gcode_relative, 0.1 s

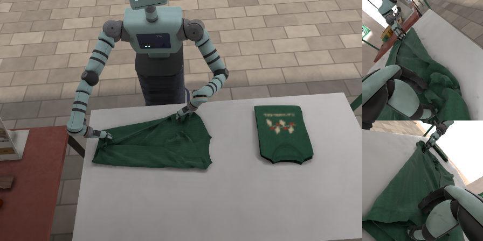R 618 -275 21, 0 11 -99, 3 99 11, 37, tips 13 15 104, 17 64 105, 3 64 105. L 483 167 36, 0 0 -100, -38 93 0, 34, tips 13 -16 104, 18 -62 105, 3 -63 105. Base. Camera 1216 211 1284, -50 -4 -87, -2 100 -4

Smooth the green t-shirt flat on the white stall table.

T1 G91 G1 X-0.7 Y0.5 Z-0.4 A-0.2 B0.1 C-0.1 S36.7
T2 G91 G1 X0.1 Y0.7 Z-0.3 A0.0 B0.0 C0.0 S33.6
